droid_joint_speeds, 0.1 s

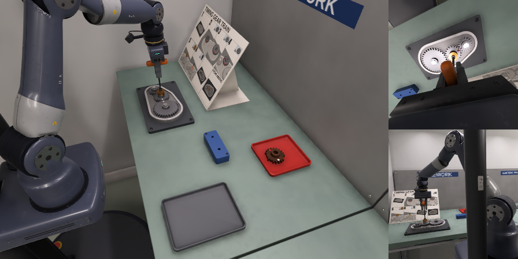R joints -40 37 72 0 71 -136, 448 322 144, 0 0 -100, 7 100 0, 17. Torso joints 491. Base. Camera 309 -533 664, 22 68 -69, 95 -33 -2

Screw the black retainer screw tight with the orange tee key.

[0.00, 0.00, 0.00, 0.00, 0.00, 0.00, 1.00, 0.000, 0.000, 0.000, 0.00]
